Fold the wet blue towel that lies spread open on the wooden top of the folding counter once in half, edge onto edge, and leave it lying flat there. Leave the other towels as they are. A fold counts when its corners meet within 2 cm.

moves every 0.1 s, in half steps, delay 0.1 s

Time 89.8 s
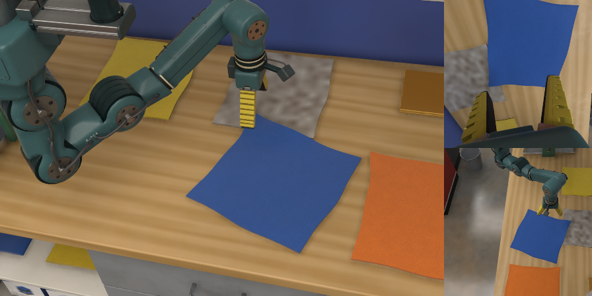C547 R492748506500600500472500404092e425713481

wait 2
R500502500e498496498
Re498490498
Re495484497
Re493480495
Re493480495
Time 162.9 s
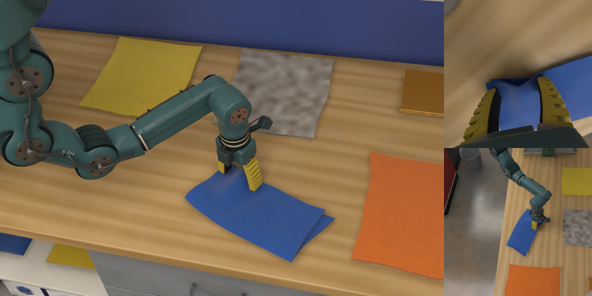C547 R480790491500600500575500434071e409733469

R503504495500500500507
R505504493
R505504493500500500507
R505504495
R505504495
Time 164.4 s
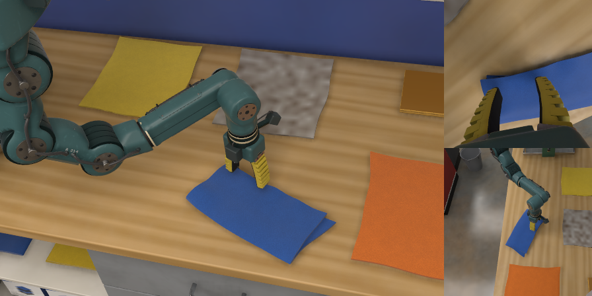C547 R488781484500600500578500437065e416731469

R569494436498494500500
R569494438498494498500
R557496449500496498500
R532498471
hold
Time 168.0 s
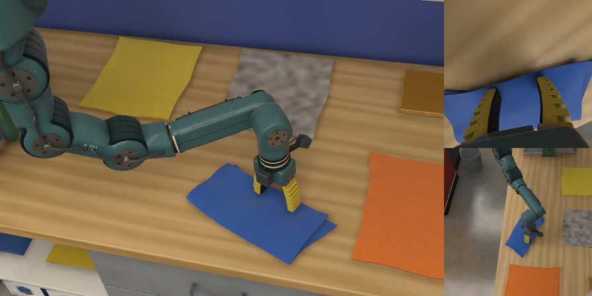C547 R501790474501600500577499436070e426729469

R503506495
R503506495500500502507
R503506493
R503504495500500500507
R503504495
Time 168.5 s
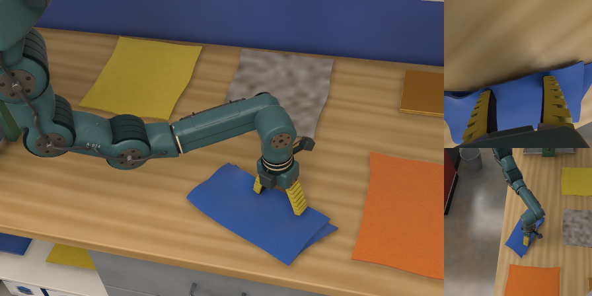C547 R502790473500600500577500436088e427729469

R503504495
hold
hold
R500478498
R505456495
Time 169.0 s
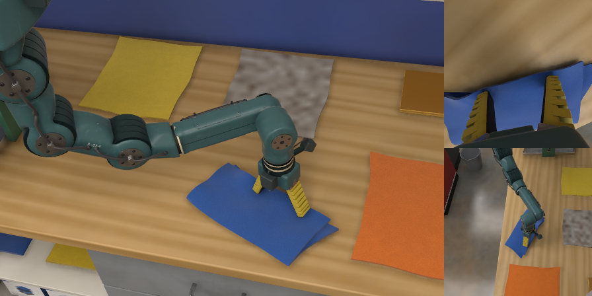C547 R502789472500600500577500436090e428728469

R527464480500494500500
R551480464500492500500
R561492452500494502500
R561502452
R549518462502504502500
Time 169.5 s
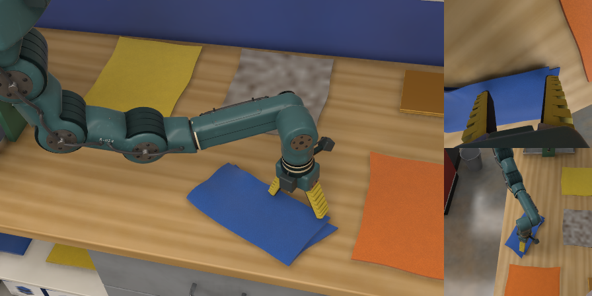C547 R515784462499600500580501440090e441721467

R530528475505508503500
R514522488502506502500
hold
hold
hold
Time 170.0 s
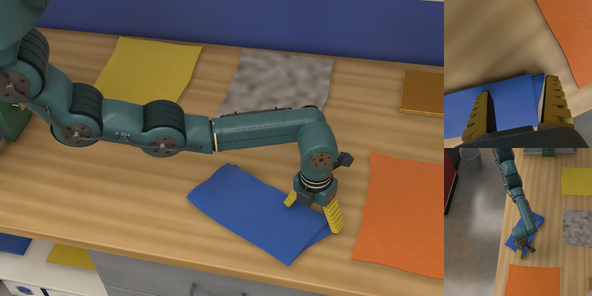C547 R519788459497600503577504437090e447718465

hold
R500506500
R500510500
R500510500
R500510500
R500512500
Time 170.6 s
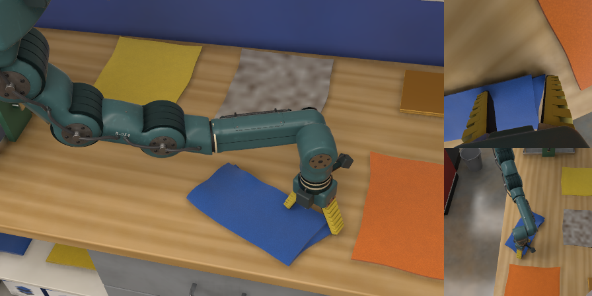C547 R519790459497600502577503437090e448718466

R500512500
R500512500
R498512500500500500497
R498510500500500500508
hold
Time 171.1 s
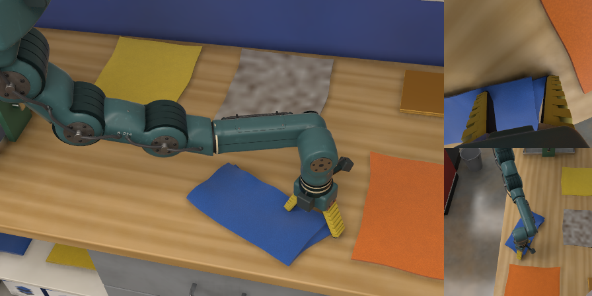C547 R520792459497600503577504437090e449717465

R498500500
hold
R498504500500500500490
hold
hold
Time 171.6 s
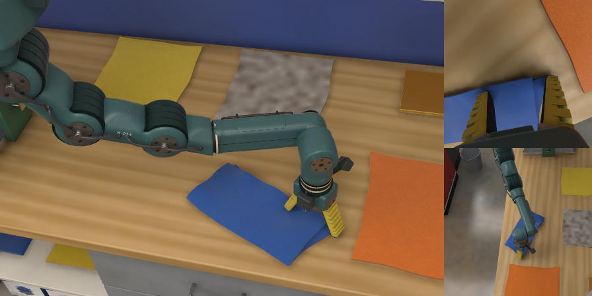C547 R519791459497600503577505437088e449717465

R500504500498500498505
hold
R498506500
hold
R498506500500500500503
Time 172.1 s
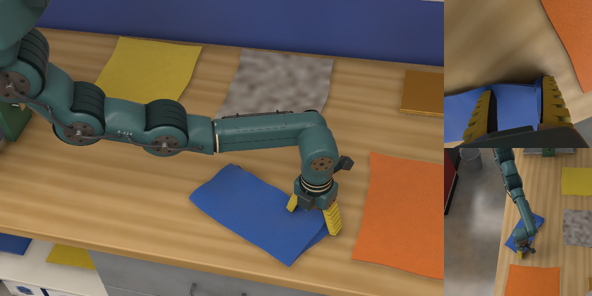C547 R520791459497600503578504437085e449718466

R494504503500498500500
R495502505500494498490
R497504507498492498500
R499506504498492500491
R497504505500492500500
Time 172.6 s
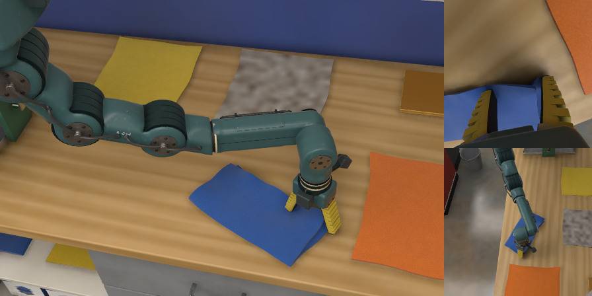C547 R519791460496600503580504440079e448718466

R497504505500492498493
R495504505498492498500
R496504503498494498500
hold
R498506498500498498500
